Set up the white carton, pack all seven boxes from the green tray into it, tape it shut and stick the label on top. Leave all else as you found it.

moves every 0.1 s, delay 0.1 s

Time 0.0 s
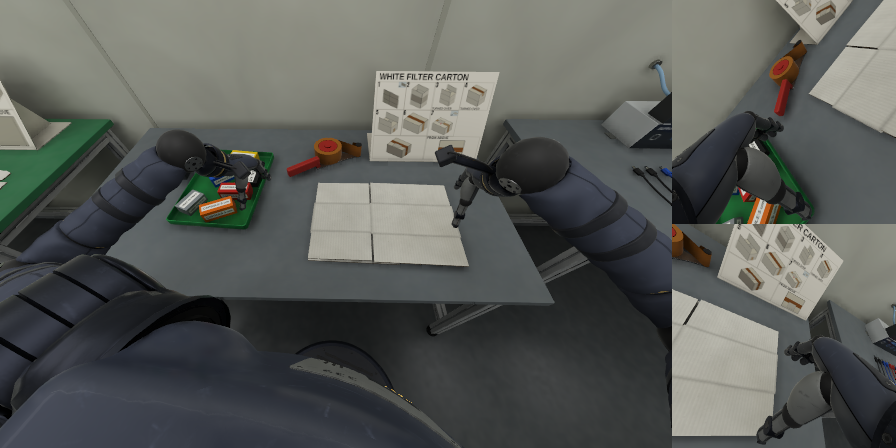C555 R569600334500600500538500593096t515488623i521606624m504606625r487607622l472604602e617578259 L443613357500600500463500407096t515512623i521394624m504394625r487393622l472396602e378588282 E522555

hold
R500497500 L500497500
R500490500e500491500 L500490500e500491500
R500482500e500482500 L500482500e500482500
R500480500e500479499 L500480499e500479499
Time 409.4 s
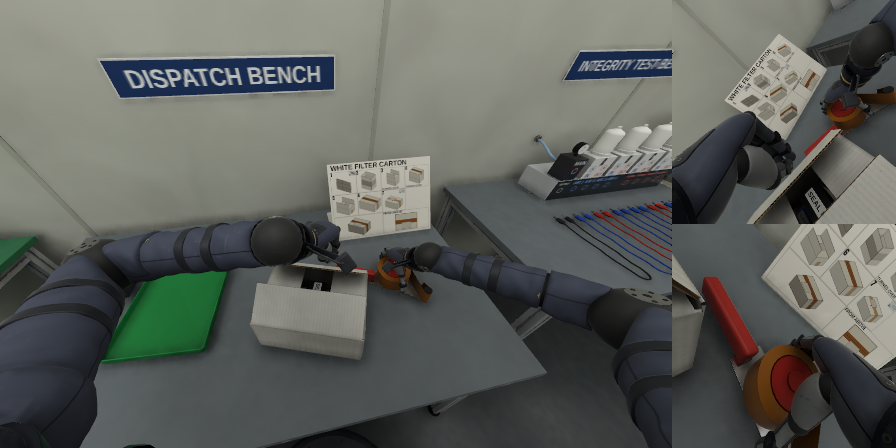C542 R545656364500600500472500596096t515479618i521615618m504610623r488609620l472608600e606581287 L495603338507598516458517411000t514457622i522449626m504450625r488450622l472447609e401577310 E507541

Rm501500500r500499500
Rt500506503m500501499r500501500l501498501
Rt500506503
hold
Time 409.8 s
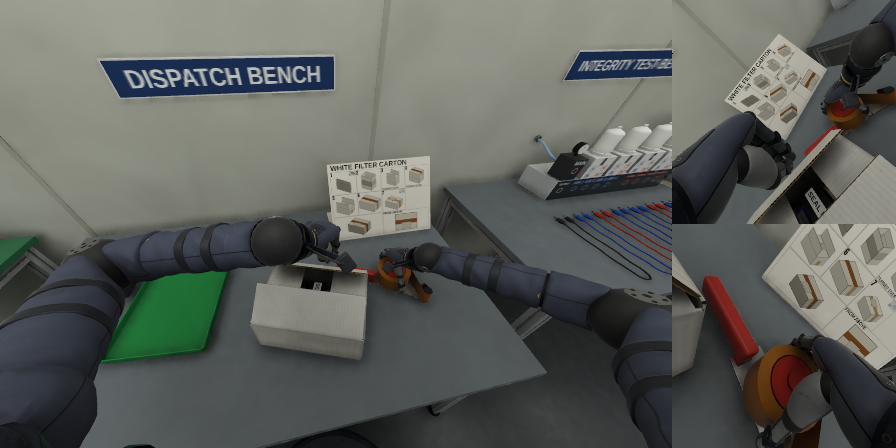C542 R545656364500600500472500596096t515483621i521616618m504610624r488608621l472602604e606581287 L495603338507598516458517411000t514457622i522449626m504450625r488450622l472447609e401577310 E507541

Rt500511503i500495502m500496501r500497501l500503498
Rt501523504i500490504m500492502r500496501
Rt501532504i500486505m500489502r500494501
Rt500527503m500489502r500494502
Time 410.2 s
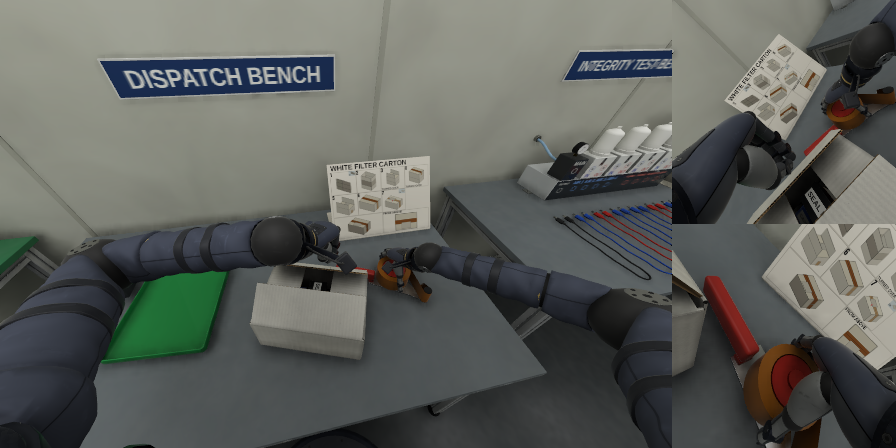C542 R545656364500600500472500596096t516491623i521612620m504609624r487608621l472604602e606581287 L495603338507598516458517411000t514457622i522449626m504450625r488450622l472447609e401577310 E507541

Ri499487504m500487502r501493502
Rt498522503
Rt498522502r501493502
Ri500489503r501495501
R501488500 L507497502500499499500t500504501i500497501m500496501r499495501l499496501
R502466499 L520492506501498498500t500522504i501477504m499477504r498476505l496481503
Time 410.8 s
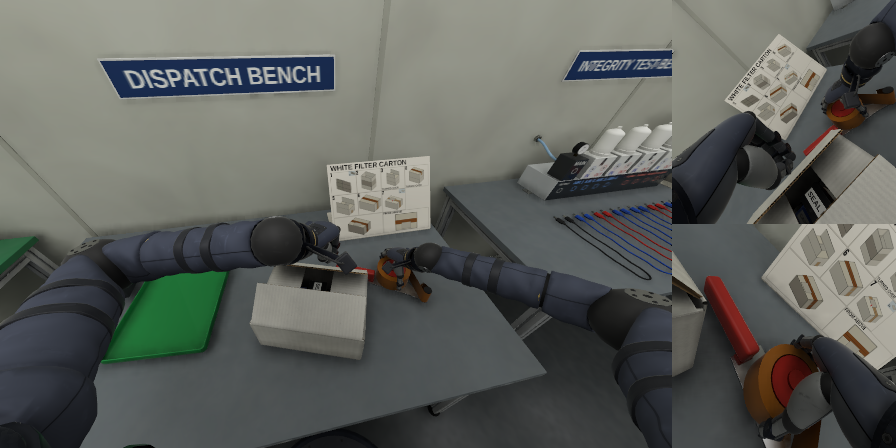C542 R546655364500600500472500596096t516493623i521610620m503609624r487608621l472605602e607580287 L496603338508598516458518411000t514458623i522448626m504449625r487448622l472446609e403577311 E507541

R506450498500499500500t498522502m501487501r502493502 L530489508502498497500t499544503i503459502m500458503r498453502l498460498
R514447492500498500500 L533488507503498497500t501549498i500458498m501453498r500454498l501463495
R520449488500497500500e523472484 L532487507503497497500t501533496i498474496r502471495l502476493
R523450487500497500500t496521502i498489504r502491502e523472481 L531487508502497496500i498483496m500484497r502487496l503488494
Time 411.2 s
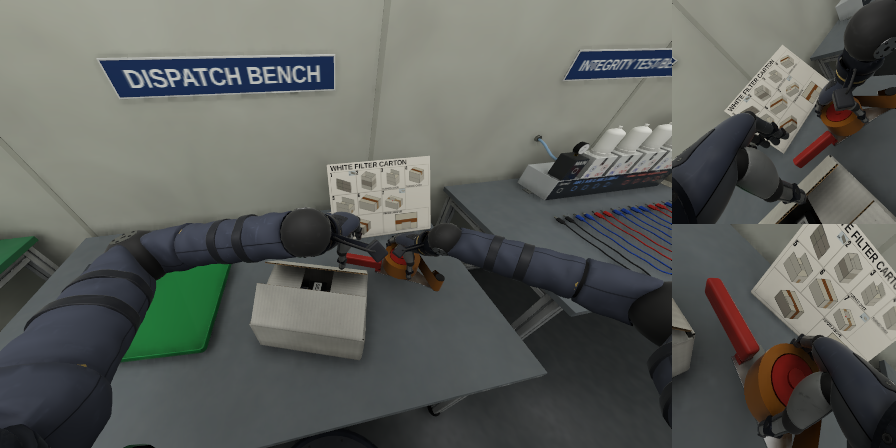C542 R551633361501600500470500595096t516494624i522612619m503610624r487609621l472605602e615569282 L510598342512597519463522410091t514508624i522405627m504399626r486398623l471404607e416577317 E507541

R524452487500497501500e521474480 L531488508502498496500l501491495
R523452487500497501500 L531488508502498496500t501501500l501494497e530494509
R524452487500497500500 L531487509503497496500
R524451487500497500500 L531487508503497497500
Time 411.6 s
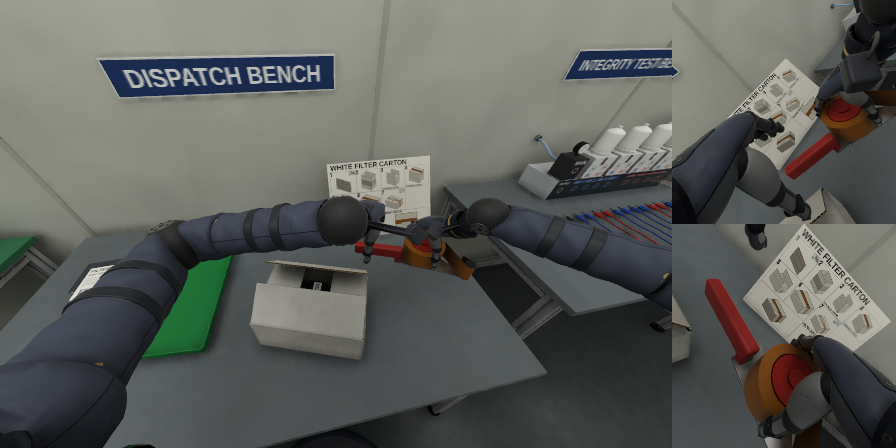C542 R562613355500600500466500594096t516493624i521612619m503610624r487608621l472605602e623559272 L524592346517596522467527409096t515512623i521396625m504394626r487393621l472395602e430575321 E507541

R524451486500497500500 L531488508502497497500
R525451486500497500500 L531488508502498496500
R519463490500497500500t495521502i498488504m502486502r503492502 L524491506502498497500
R508481495 L510495502
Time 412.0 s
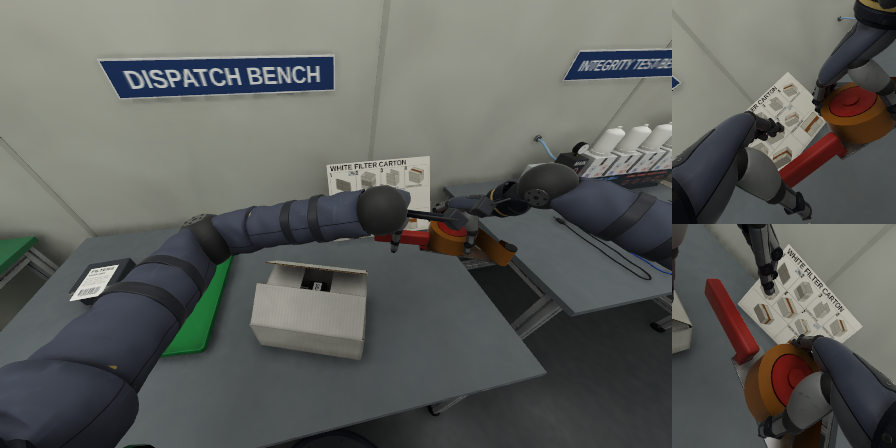C542 R572595350500600500461500592096t515493624i521612619m503610624r487608621l472605602e628553263 L537587349520595526472530409096t515512623i521396625m504394626r487393621l472395602e443573322 E507541

L501499500501500499500
hold
hold
hold
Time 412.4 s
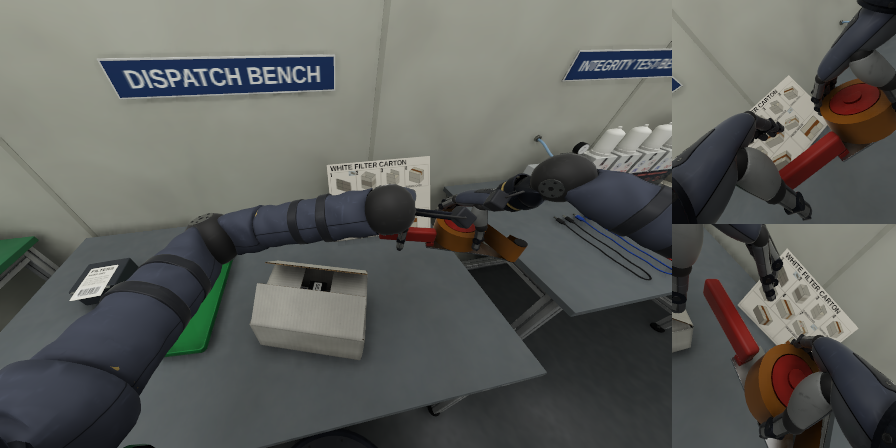C542 R572593349500600500461500592096t514493623i521612619m504610624r487608621l472605602e629553262 L538587349520594526472531409096t515512623i521396625m504394626r487393621l472395602e444573322 E507541

L500499499
R500498499
L499499499
Rt498521502i497489504r503491502
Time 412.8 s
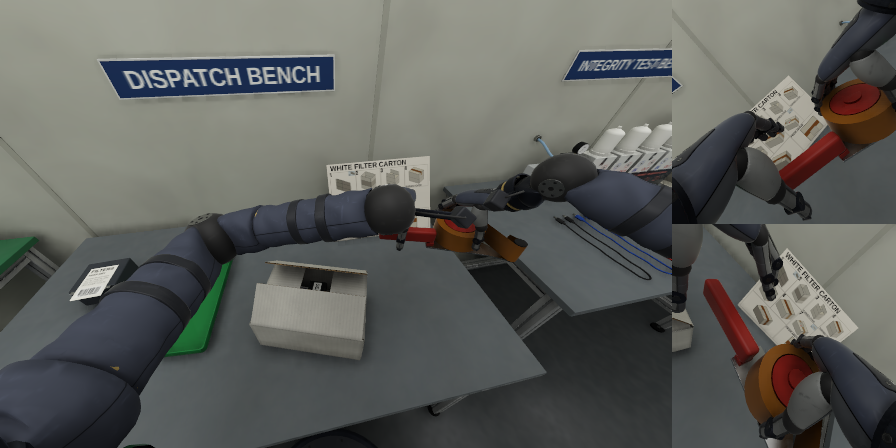C542 R572593349500600500461500592096t514493623i521612619m504610624r487608621l472605602e629553262 L538587349520594526472531409096t515512623i521396625m504394626r487393621l472395602e443573322 E507541

hold
hold
L501518500499501498500e494509498
L501536500498502497500
L500539500
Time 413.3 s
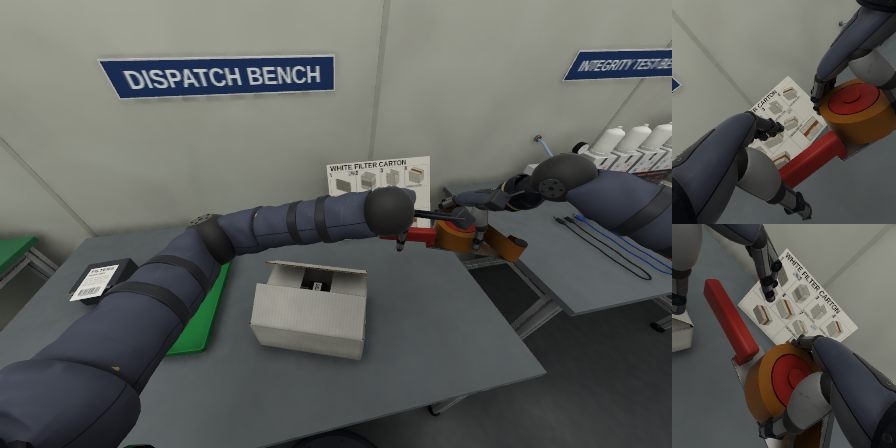C542 R572593349500600500461500592096t514493623i521612619m504610624r487608621l472605602e629553263 L538593349522594525472531409096t515512623i521396625m504394626r487393621l472395602e441577321 E507541

L500532500
L500523499
L500515499
L499508499
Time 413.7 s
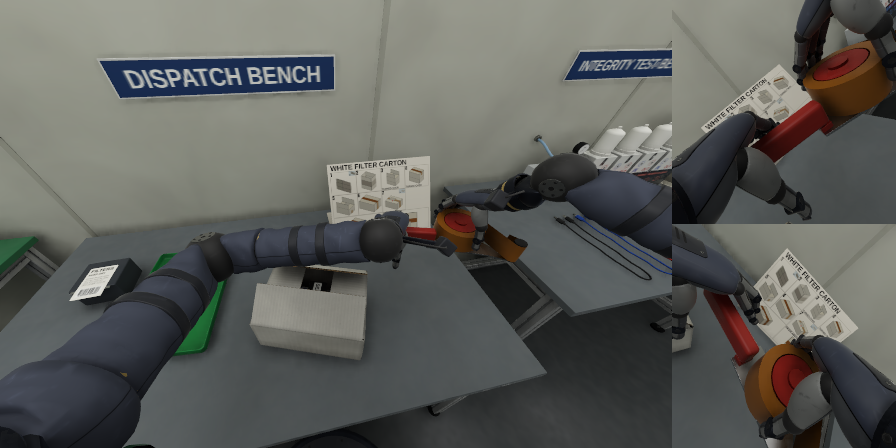C542 R572593349500600500461500592096t514493623i521612619m504610624r487608621l472605602e629553262 L538605349523594524471530409096t515512623i521396625m504394626r487393621l472395602e440584319 E507541

hold
hold
Rt498520502i496488504r503490503 Li499498499
Li500498499
Lt517491502i500495498m500497499
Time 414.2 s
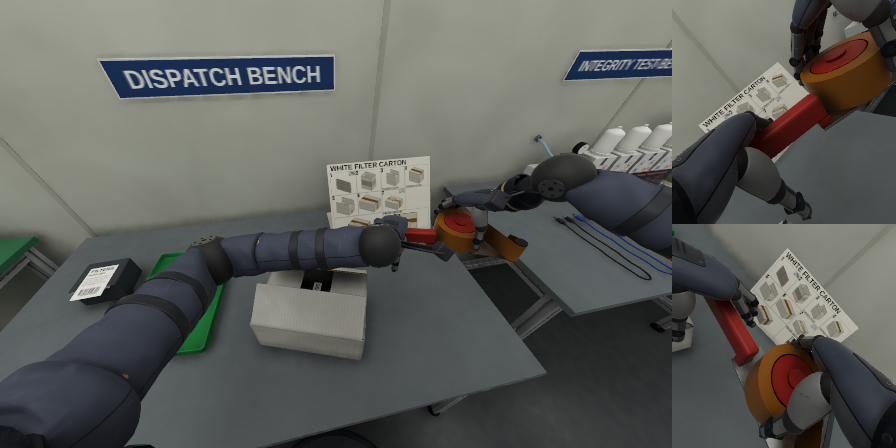C542 R572594349500600500461500592096t514493623i521612620m504610624r487608621l472605602e629553262 L538607349523594524472530409096t515512623i521396625m504394626r487393621l472395602e440584319 E507541

Ri496488503m502486502r503488503 Lt547462497i503478489m500485497r499493498l499499499
Lt558432479i504470482m501473492r498480492l496497498
Lt535413459i505469477m501465484r497475487l492489492
Lt497423456i504477479m501474484r496474482l491481483
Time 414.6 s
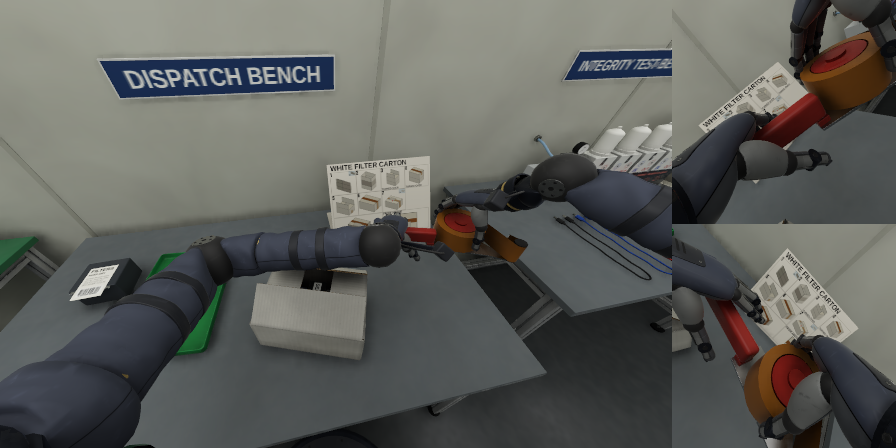C542 R572593349501600500461500592096t514493623i521611619m504610624r487608621l472605602e629553262 L538607349523594524472530409065t578447605i525369610m504365617r485374613l468393601e440584319 E507541

Lt483451468i502488488m500485488r497484486l492483484
R497502497499500501500 L501495502t482461475i500499498m500493493r499494495l497494494
Rt501519502i497490503r504487503 Lt484470484i500520516m500506505r500502502l499498498
Lt476483501i497569519m500553522r501523515l501507506
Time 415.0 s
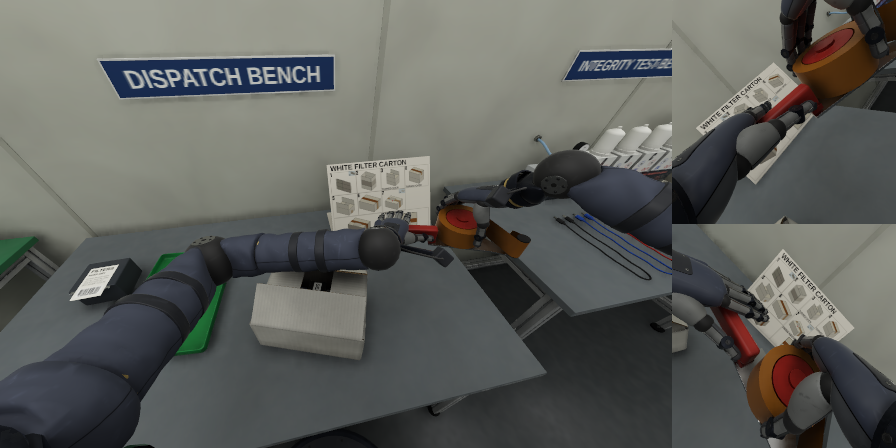C542 R573592350500600501462499593096t513494623i519612619m503610624r486609621l472605602e629552263 L538608348522594524468531410054t587425583i525361602m504351606r483359602l461379588e439584319 E507541

L500495504499496497500t467495513i496596487m500599499r504576513l507543518
Lt456505515i497575450m501593456r507598474l514577497
Lt453502509i499533451m503551443r506570442l514571461
Lt456491503i500514467r503524447l518532450
